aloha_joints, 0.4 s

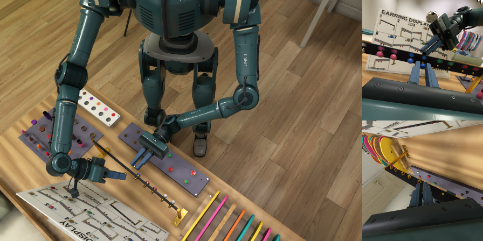R joints 56 16 -44 39 93 -85 -156, 570 -98 138, -15 74 -65, -35 -66 -67, 6. L joints 43 15 -98 78 -66 -53 -57, 514 -63 114, 88 -48 1, -48 -88 0, 15. Torso joints 479. Base. Camera 808 174 1037, -47 -10 -88, -16 99 -3
[0.751, 0.266, -1.710, 1.362, -1.144, -0.922, -1.002, 0.13, 0.980, 0.278, -0.774, 0.678, 1.631, -1.492, -2.725, 0.05, 0.479, 0.000, 0.000, 0.000]

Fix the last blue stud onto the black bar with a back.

[0.763, 0.251, -1.706, 1.337, -1.136, -0.896, -0.996, 0.00, 0.972, 0.254, -0.773, 0.615, 1.622, -1.475, -2.778, 0.06, 0.479, 0.000, 0.000, 0.000]
